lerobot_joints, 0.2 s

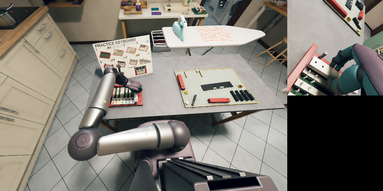R joints -93 74 -86 101 35 83 88, 394 178 67, -5 -5 -100, 1 -100 5, 18, tips 15 30 124, 24 64 125, 6 63 125, -10 43 56, -22 42 51. Torso joints 578. Base. Head -4 60. Camera 7 151 666, 50 -4 -87, -8 -100 0
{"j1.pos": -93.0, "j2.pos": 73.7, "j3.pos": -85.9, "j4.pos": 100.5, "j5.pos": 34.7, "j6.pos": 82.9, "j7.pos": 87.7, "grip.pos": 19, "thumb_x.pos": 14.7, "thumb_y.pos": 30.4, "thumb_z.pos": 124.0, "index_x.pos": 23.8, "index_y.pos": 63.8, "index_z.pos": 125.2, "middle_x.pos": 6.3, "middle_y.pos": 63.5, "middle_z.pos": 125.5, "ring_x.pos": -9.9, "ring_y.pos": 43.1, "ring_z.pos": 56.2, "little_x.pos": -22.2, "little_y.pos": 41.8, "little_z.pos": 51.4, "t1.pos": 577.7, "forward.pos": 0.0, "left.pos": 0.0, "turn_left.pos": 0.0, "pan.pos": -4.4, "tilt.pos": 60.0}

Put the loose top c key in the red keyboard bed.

{"j1.pos": -94.1, "j2.pos": 74.6, "j3.pos": -85.6, "j4.pos": 101.7, "j5.pos": 35.2, "j6.pos": 81.1, "j7.pos": 88.2, "grip.pos": 3, "thumb_x.pos": 15.5, "thumb_y.pos": 40.7, "thumb_z.pos": 121.1, "index_x.pos": 22.9, "index_y.pos": 58.9, "index_z.pos": 124.2, "middle_x.pos": 6.0, "middle_y.pos": 57.9, "middle_z.pos": 123.5, "ring_x.pos": -10.0, "ring_y.pos": 43.2, "ring_z.pos": 55.8, "little_x.pos": -21.2, "little_y.pos": 41.9, "little_z.pos": 50.5, "t1.pos": 577.7, "forward.pos": 0.0, "left.pos": 0.0, "turn_left.pos": 0.0, "pan.pos": -4.5, "tilt.pos": 60.0}
